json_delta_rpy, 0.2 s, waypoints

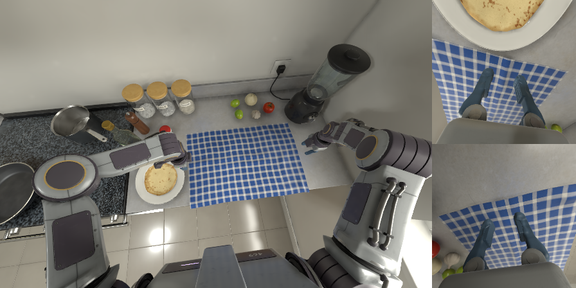R 394 -467 1005, 0 0 -100, -100 0 0, 32. L 389 118 1016, 0 -1 -100, 100 -1 0, 33. Base. Head -7 69. Camera 216 -7 1655, 36 -4 -93, -12 -99 0

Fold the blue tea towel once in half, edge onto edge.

{"right": {"position": {"x": 0.2, "y": 2.0, "z": -9.0}}, "left": {"position": {"x": -0.4, "y": -3.0, "z": -11.0}}, "base": {"forward": -0.1, "left": 0.0, "turn_left": 0.0}}
